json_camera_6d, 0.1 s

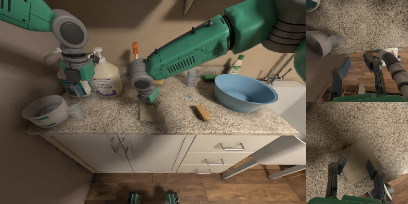R -6 1 519, 14 40 91, 78 52 -35, 50. L -263 -29 407, -21 72 66, 98 15 14, 34. Base. Head 0 42. Camera 1338, 0 -74 -67
{"right": {"position": [-0.006, 0.001, 0.519], "rotation": [0.611, -0.755, 0.238, 0.779, 0.521, -0.348], "gripper": 0.050}, "left": {"position": [-0.263, -0.029, 0.407], "rotation": [0.003, -0.671, 0.741, 0.978, 0.155, 0.136], "gripper": 0.034}, "base": [0.000, 0.000, 0.000], "head": [0.001, 0.733]}

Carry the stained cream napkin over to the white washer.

{"right": {"position": [-0.017, 0.002, 0.519], "rotation": [0.510, -0.829, 0.229, 0.851, 0.446, -0.277], "gripper": 0.050}, "left": {"position": [-0.262, -0.029, 0.407], "rotation": [0.003, -0.671, 0.741, 0.978, 0.155, 0.137], "gripper": 0.034}, "base": [0.000, 0.000, 0.000], "head": [0.000, 0.733]}
